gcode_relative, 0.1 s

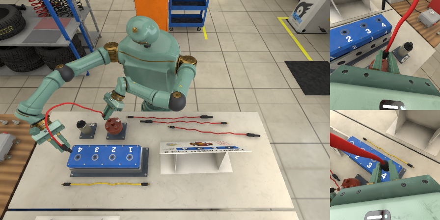R 698 -208 260, 36 60 -72, 87 -50 1, 20. L 480 -125 221, 69 -39 -61, -50 -87 -1, 15. Base. Camera 808 296 957, -52 -13 -84, -26 97 1

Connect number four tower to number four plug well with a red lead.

T1 G91 G1 X2.2 Y4.4 Z-8.0 A0.0 B0.0 C0.0 S0.0
T2 G91 G1 X3.8 Y-2.7 Z-8.2 A0.0 B0.0 C0.0 S0.0
